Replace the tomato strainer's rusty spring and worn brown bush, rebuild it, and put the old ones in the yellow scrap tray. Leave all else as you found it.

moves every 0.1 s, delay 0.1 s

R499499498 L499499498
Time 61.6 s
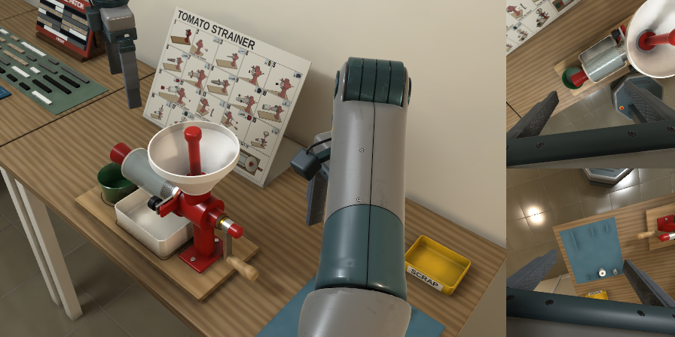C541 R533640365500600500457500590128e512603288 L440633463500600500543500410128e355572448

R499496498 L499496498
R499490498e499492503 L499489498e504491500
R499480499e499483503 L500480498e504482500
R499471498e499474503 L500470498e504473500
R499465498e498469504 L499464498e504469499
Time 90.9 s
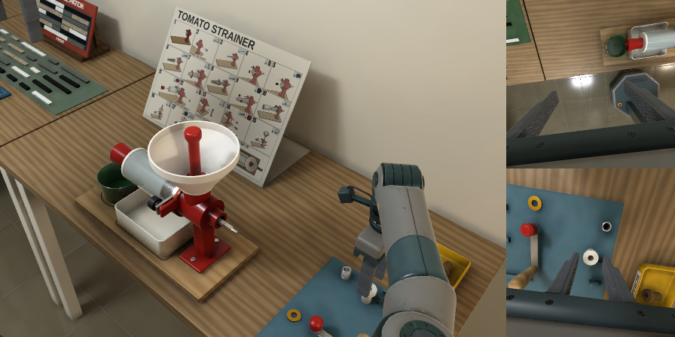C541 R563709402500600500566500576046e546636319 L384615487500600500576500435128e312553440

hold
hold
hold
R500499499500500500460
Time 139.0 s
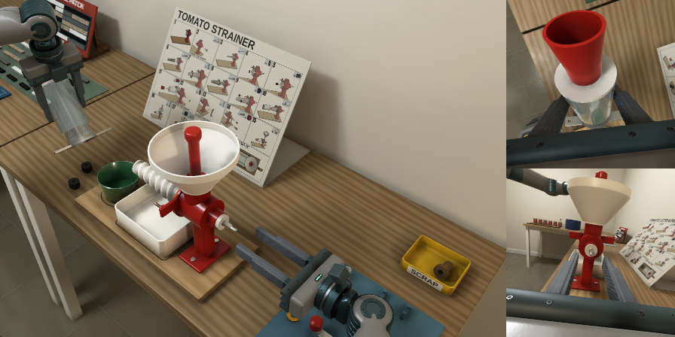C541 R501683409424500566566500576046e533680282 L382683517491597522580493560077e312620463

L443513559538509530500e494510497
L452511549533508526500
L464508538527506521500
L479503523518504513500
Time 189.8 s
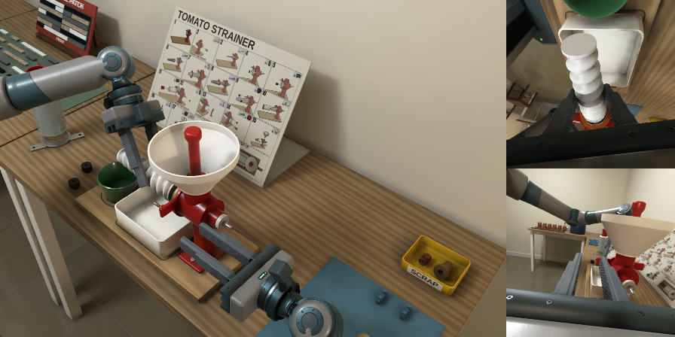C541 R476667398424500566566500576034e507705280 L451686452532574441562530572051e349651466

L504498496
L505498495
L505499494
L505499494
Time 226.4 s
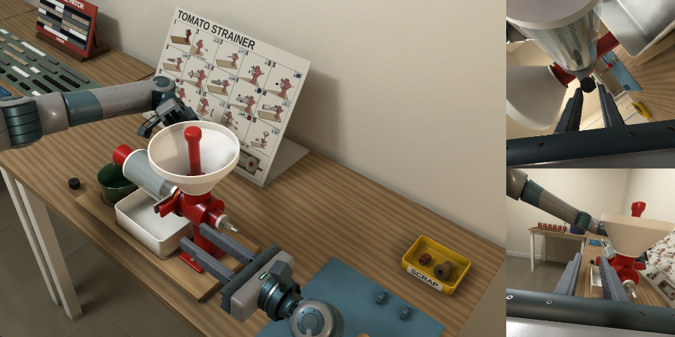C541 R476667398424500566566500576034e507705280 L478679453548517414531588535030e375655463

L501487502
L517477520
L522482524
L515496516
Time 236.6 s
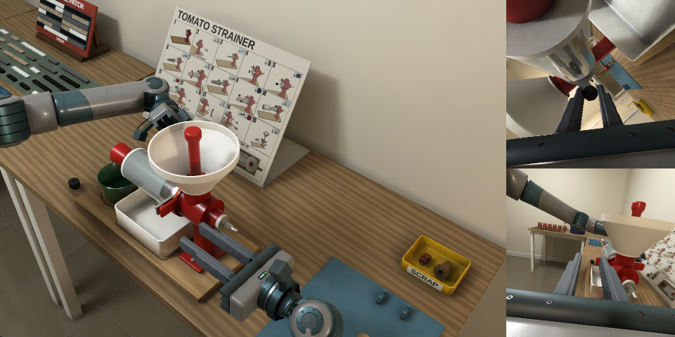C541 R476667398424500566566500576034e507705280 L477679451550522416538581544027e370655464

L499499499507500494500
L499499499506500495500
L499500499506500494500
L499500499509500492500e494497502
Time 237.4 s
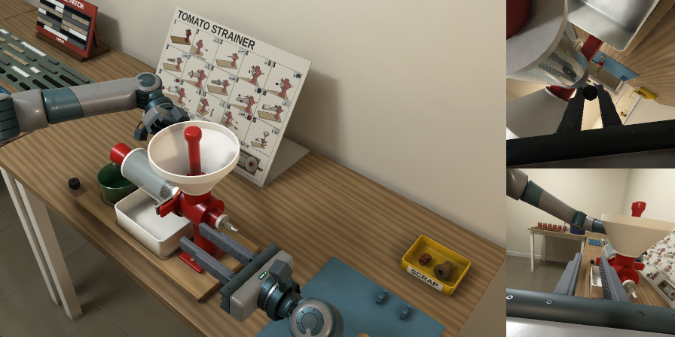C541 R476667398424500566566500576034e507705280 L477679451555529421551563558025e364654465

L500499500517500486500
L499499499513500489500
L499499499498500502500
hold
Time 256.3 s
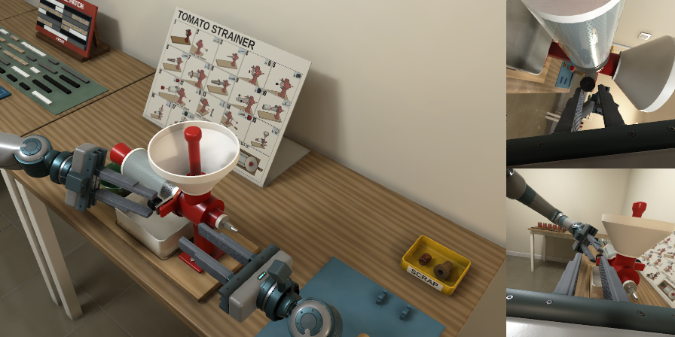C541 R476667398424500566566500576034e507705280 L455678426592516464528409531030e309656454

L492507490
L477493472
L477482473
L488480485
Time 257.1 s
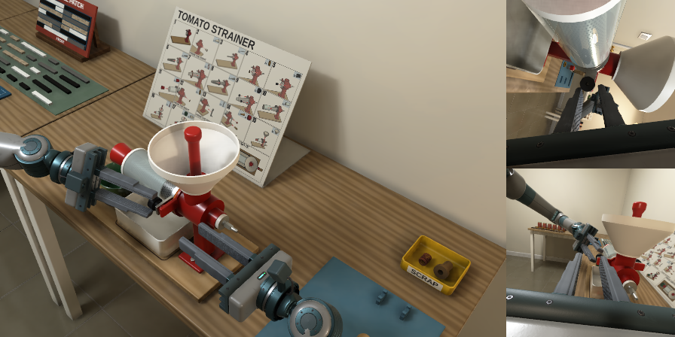C541 R476667398424500566566500576034e507705280 L455678426592516464528409531030e309656454

L501508500489499509500e506487508
L493495491488499510500e501470512
L492491490491500509500e500471511
L493492492494500506471
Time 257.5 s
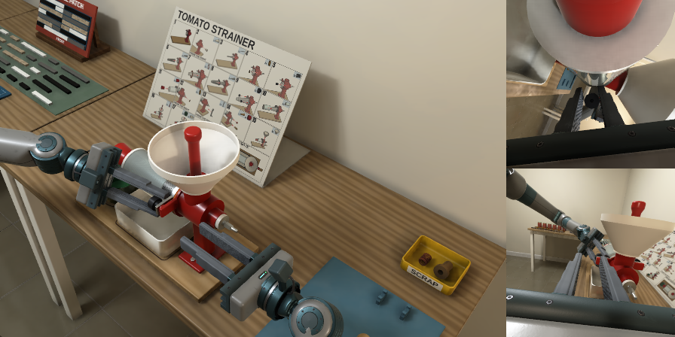C541 R476667398424500566566500576034e507705280 L458681430591520463535415540029e313654457

hold
hold
L498497498500500500500
hold
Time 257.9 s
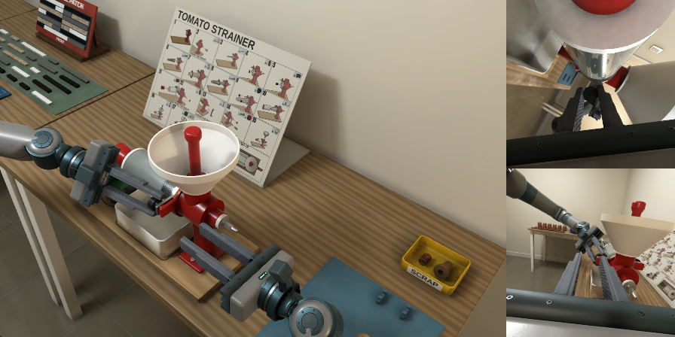C541 R476667398425500566566500575034e507705280 L457680428590522462539420545026e312649458

hold
L498497498506500495500
L498497498511500490500
L499497498515500486500
L499497498517500485500
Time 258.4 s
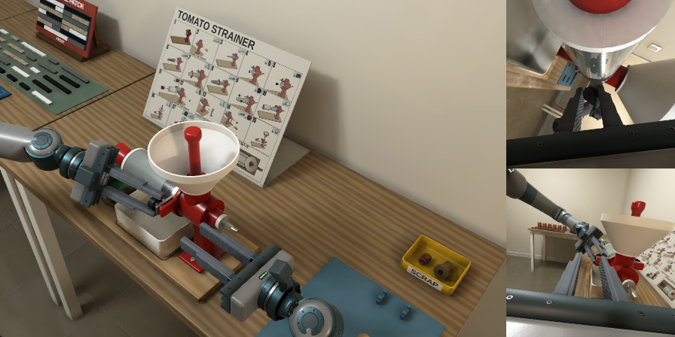C541 R476667398425500566566500575034e507705280 L457680428590521463536416541026e312651457

L499497498517500484500
L499497498518500484500
L499498498518500484500
L499498499518500485500
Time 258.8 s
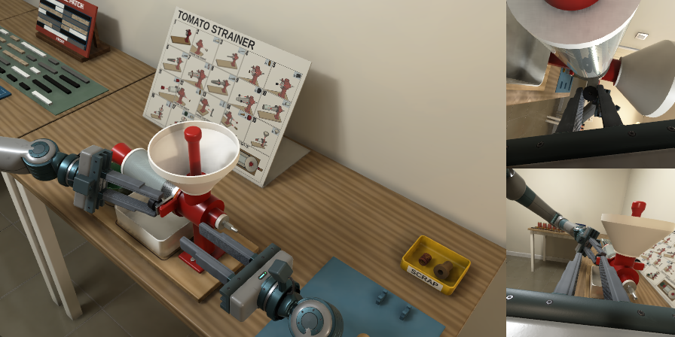C541 R476667398424500566566500576034e507705280 L456679428593512466522406525026e309661451

L500498499518500485500
L500498500518500485500e501538474
L500498500518500484500
L500498500517500485500
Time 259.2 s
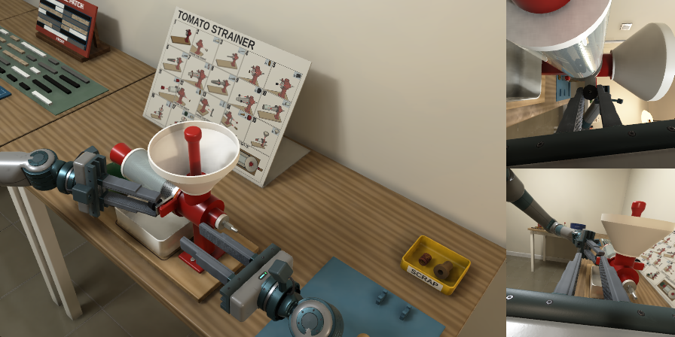C541 R476667398424500566566500576034e507705280 L456679428594504467506400507025e308673443

L500498500513499488500
hold
hold
hold
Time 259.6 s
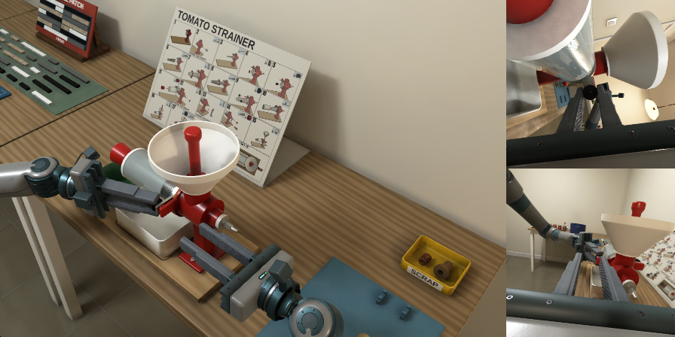C541 R476667398424500566566500576034e507705280 L456679428594496467494400493025e309683436

hold
L500499499500500500500
hold
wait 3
L500499500
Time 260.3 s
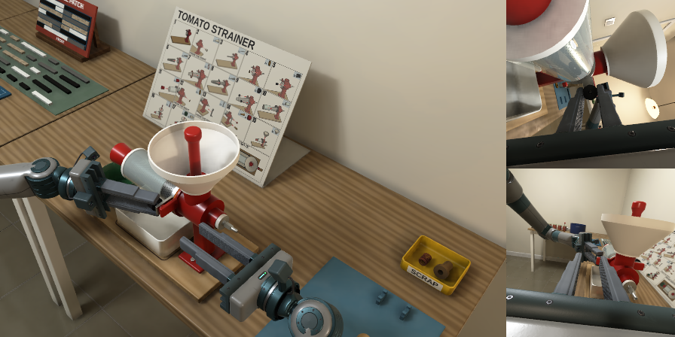C541 R476667398424500566566500576034e507705280 L456679428594496467493401492025e309683436

L500499500501500499500
hold
L500499500501499499515
L500499500500499499511
hold
L500499499500500500500
L500499499500500501500
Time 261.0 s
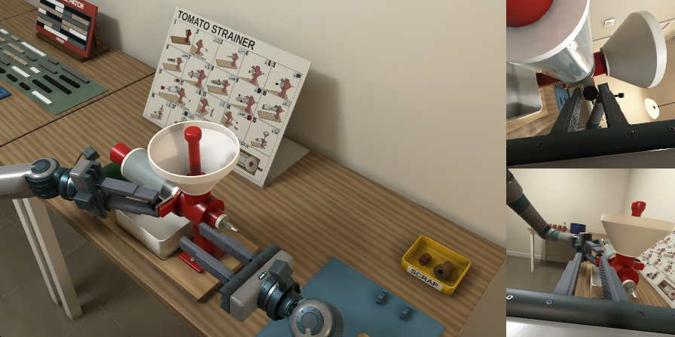C541 R476667398424500566566500576034e507705280 L456679428594495467492401492036e309684435

L500499499495500505500
L499499499490500509500
L499499499486500512500
L499500499484500514500
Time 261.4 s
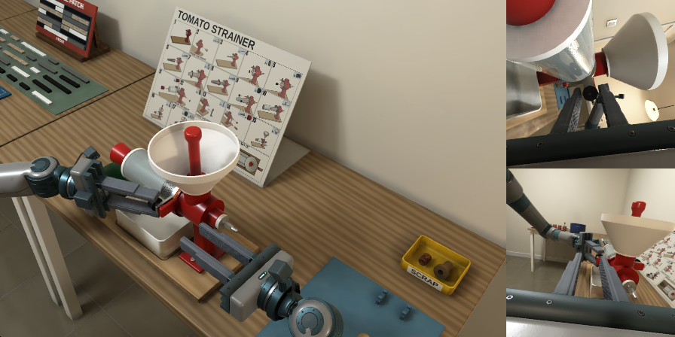C541 R476667398424500566566500576034e507705280 L456679428594498467496400496036e309681438

L499500499483500515500
L499500499483500515500
L499499499483500515500
L499500500483500515500
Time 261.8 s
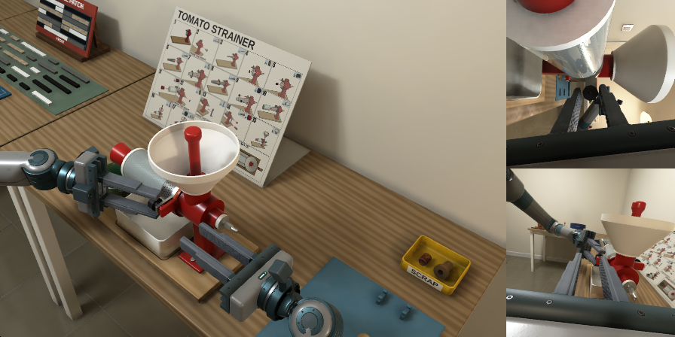C541 R476667398425500566566500575034e507705280 L456679428594506467511402514036e308670446

L499500499483500515500
L499500499483500516500
L499499499483500516500
L499499500484500515500e510466519
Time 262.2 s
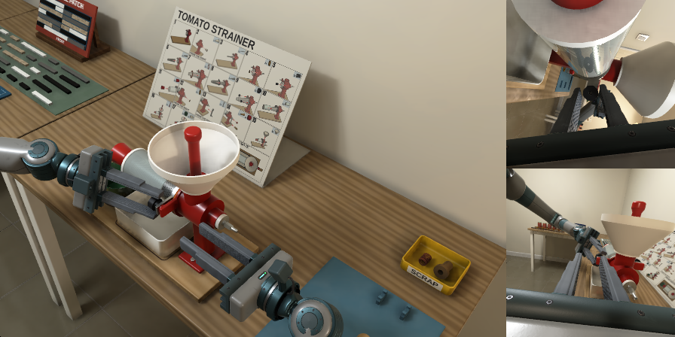C541 R476667398425500566566500575034e507705280 L456679428592515465527409532036e310659453

L499499500488500511500
hold
hold
L499499499500500501464
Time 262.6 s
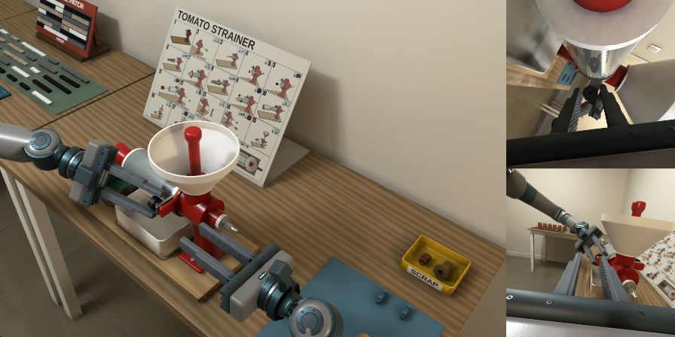C541 R476667398424500566566500576034e507705280 L456679428590522462538419545036e312650457

L500499499
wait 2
L500499498501501499500
L500499498506501495500
L500499498512501489500
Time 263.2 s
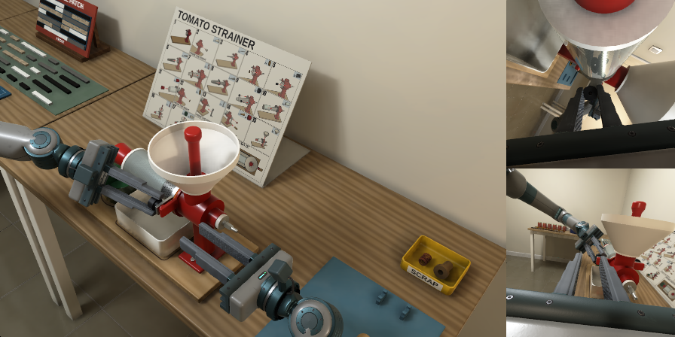C541 R476667398424500566566500576034e507705280 L456679428590522462539420545025e312650458

L501498498517501485500
L501498498519500483500
L501498498520500482500
L501498498520500483500
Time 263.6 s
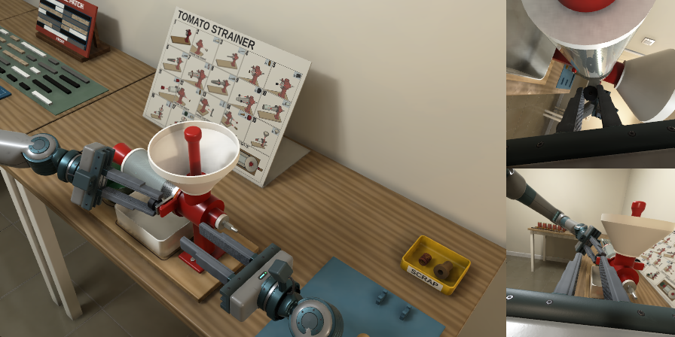C541 R476667398424500566566500576034e507705280 L456679428592517464529410533025e310657454

L500499498515500487500
L500499498510500491515
L500499498506500495511
hold
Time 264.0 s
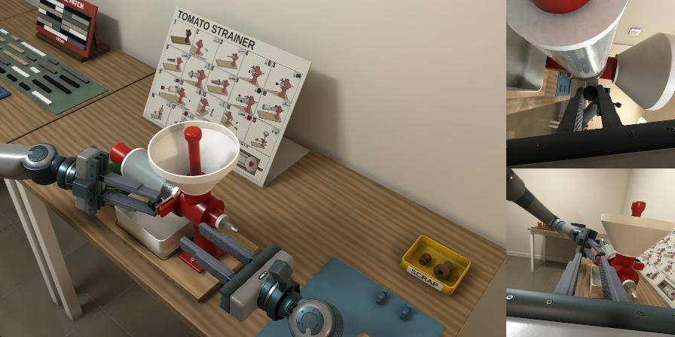C541 R476667398424500566566500576034e507705280 L456679428594509466516403519025e308666448

hold
hold
hold
R510505494494500493500 L488498503
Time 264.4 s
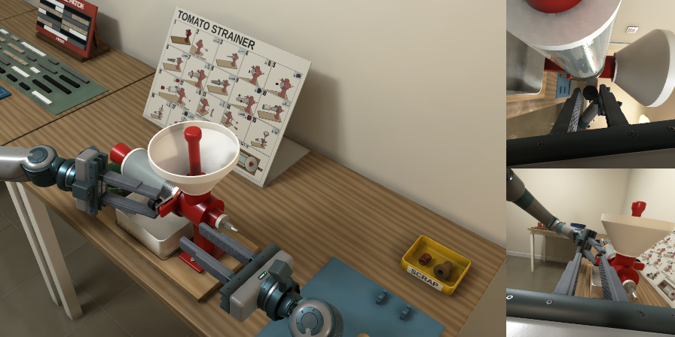C541 R476667398424500566566500576034e507705280 L456679428594508467514402516036e308668447

R520512488488500486504 L473496508
R535520481481500477500 L455489511e459482484
R544526476475500471497 L442482511
R550529475472500468500 L436475507
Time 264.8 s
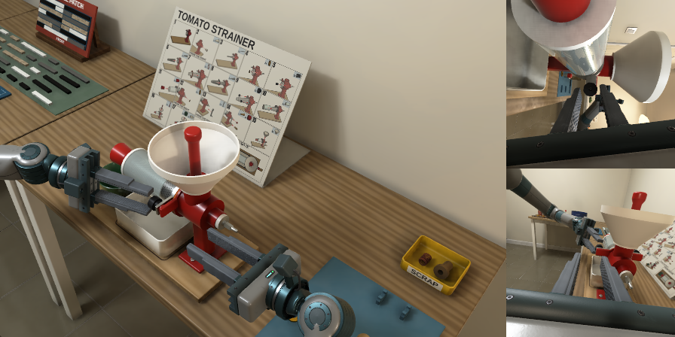C541 R481670395425516565565500576038e515699278 L450678430594508467514402516036e302666444

R552531476471500467500 L436470503e445452479
R552535482470500466500 L445471499e454453481
R552540489470500465500 L456474498e464461483
R552545498469501464500 L472482498e478478487
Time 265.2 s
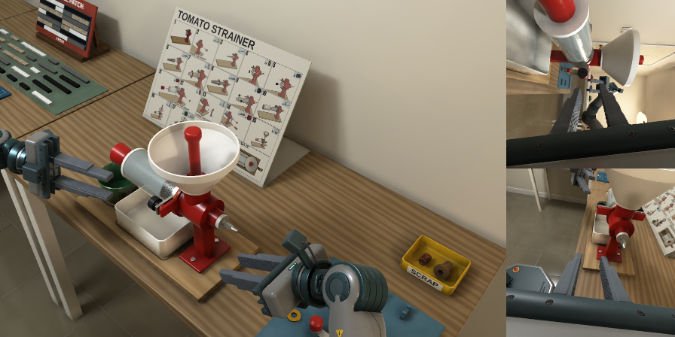C541 R496680389438558553565500576035e532680277 L430670432594509467514402516036e284652438

R551548505469501463503 Le488491492
R549548509469500463500
R547546510469500463500e513463567
R541539509473500468500e511460559
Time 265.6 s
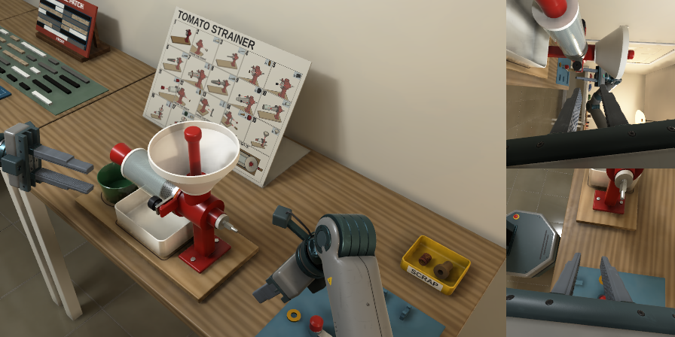C541 R512696389467590528565501576038e540669293 L423666432594508467514402516036e279646435

R534530507478500473500e509461549
R523518503486500482500e505473533
R513509501
R506503499497500495500
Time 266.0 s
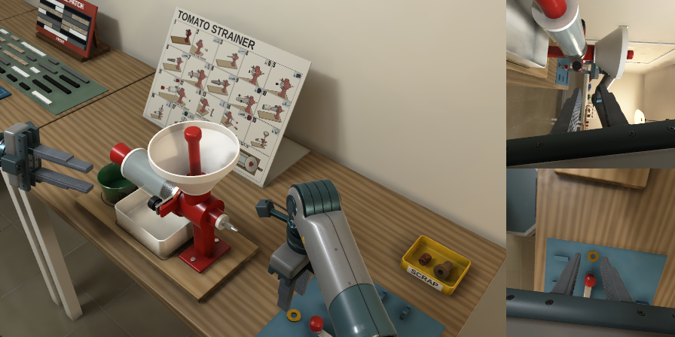C541 R523707392496600502565501576038e543657309 L423666432594508467514402516036e278646434

hold
L499499498
hold
hold
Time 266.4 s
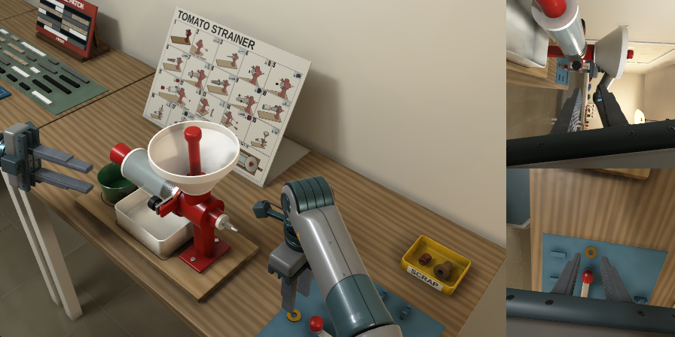C541 R525708392500600499565500576038e543656311 L423666432594508467514402516036e278646434

R499509499e501498499
R499520499e502496497
R499529499
R500531499
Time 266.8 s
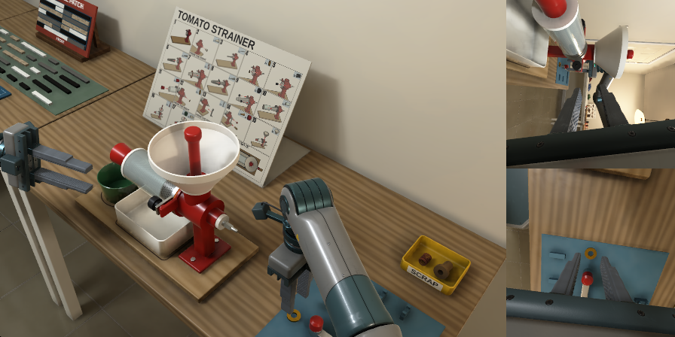C541 R524710392500600500565500576038e543655311 L423666432594508467514402516036e278646434

R500528499
R500521499
R500513499
hold
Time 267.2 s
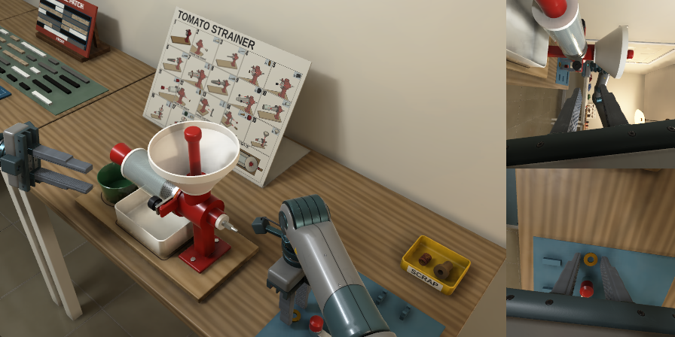C541 R524719393500600499565500576038e542657310 L423666432594508467514402516036e278646434

hold
hold
hold
R500499499501500500461
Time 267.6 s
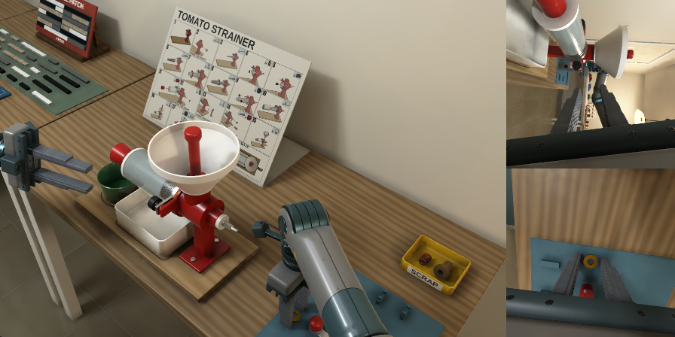C541 R524721392500600500565500576038e542658310 L423666432594508467514402516036e278646434

hold
hold
hold
hold
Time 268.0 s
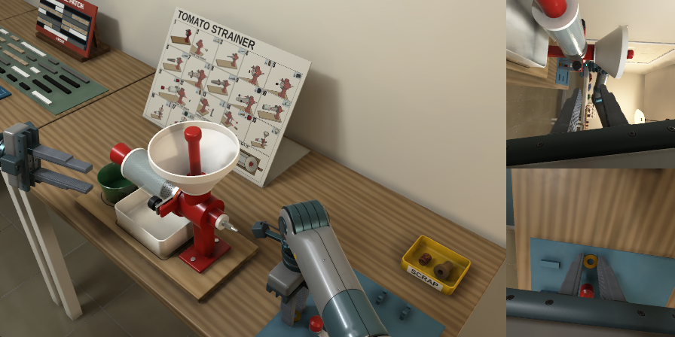C541 R524721393500600500565500576026e542658309 L423666432594508467514402516036e278646434

hold
R500485499
R499471499501500501500
R497457502504500505500
R492452504509500512500
R486456508517500521500
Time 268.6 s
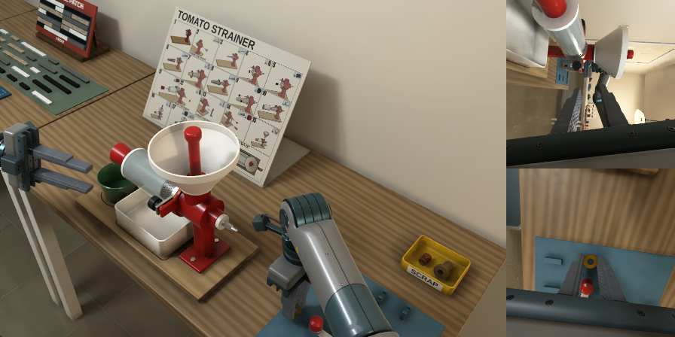C541 R524714393499600502565499576026e543656309 L423666432594508467514402516036e278646434

R481462511524500529500
R478467513529500534500
R478467515532500537500
R477467516533501538500
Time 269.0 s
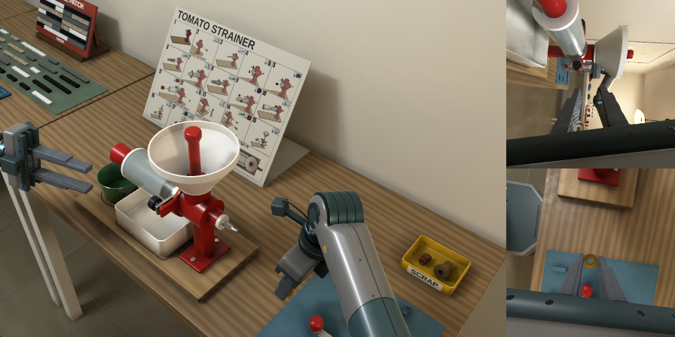C541 R519702396473594522565501576026e545656298 L423666432594508467514402516036e278646434

R477467517534501538500
R476469518534501538500
R477471518534501538500
R476474519534501538500
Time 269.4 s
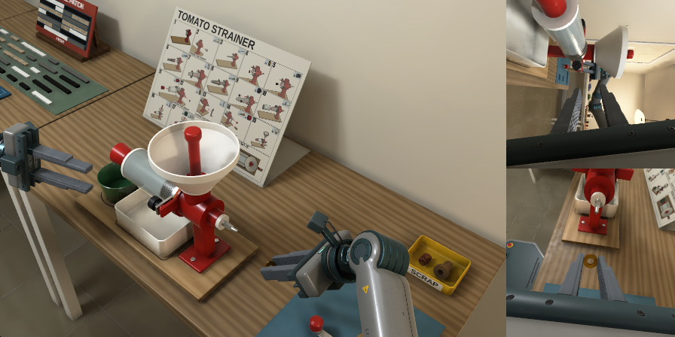C541 R511692401441563550565501576026e541666285 L423666432594508467514402516036e278646434

R476476519532502537500
R476481519527502531500
R475486520520502524500
R477491519513501515500
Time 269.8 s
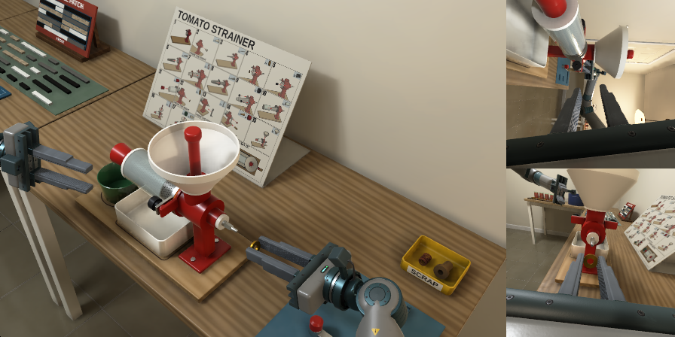C541 R503684407425517564565500576026e529684283 L423666432594508467514402516036e278646434

R479495517
R483497513
R486499510
R491499506
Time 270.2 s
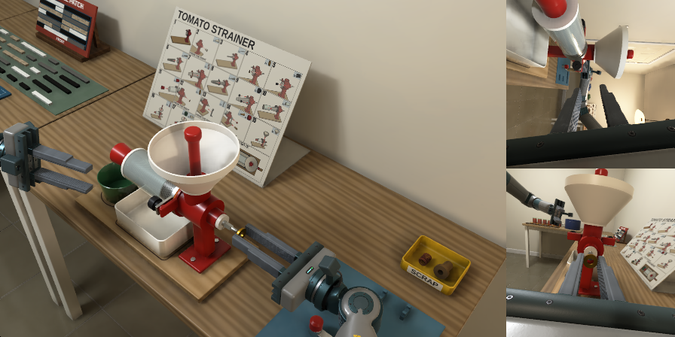C541 R497682413425500566566500575026e522692288 L423666432594508467514402516036e278646434

hold
hold
hold
hold
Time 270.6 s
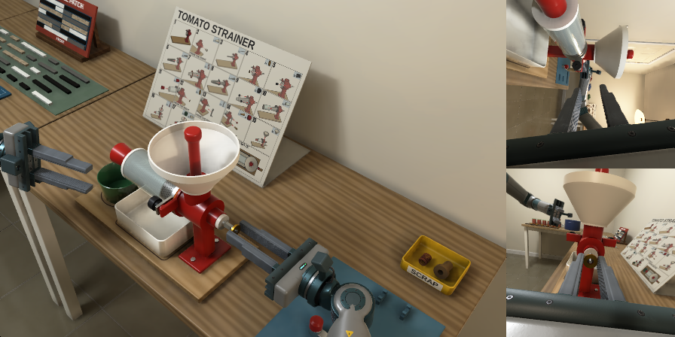C541 R495682415425500566566500575026e522693290 L423666432594508467514402516036e278646434

R495499503
R490499507
R487499510
R486499511
R488500509
